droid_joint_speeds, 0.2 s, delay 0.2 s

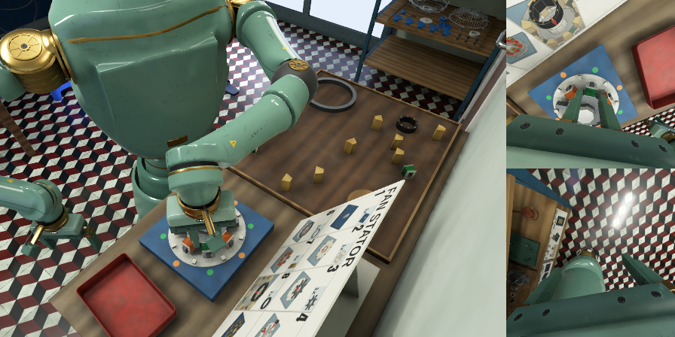R joints 75 83 -122 133 -158 63 -99, 247 -350 663, 0 0 -100, -50 -87 0, 110. L joints 102 -4 -85 66 126 -115 88, 535 -68 907, -1 0 -100, -35 -94 0, 30. Torso joints 225. Base. Camera 863 -155 1491, -57 33 -75, 48 88 1

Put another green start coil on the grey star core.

[0.00, 0.00, 0.00, 0.00, 0.00, 0.00, 0.00, 0.00, 0.00, 0.01, 0.00, 0.01, 0.00, 0.00, 0.01, 0.73, 0.000, 0.000, 0.000, 0.00]
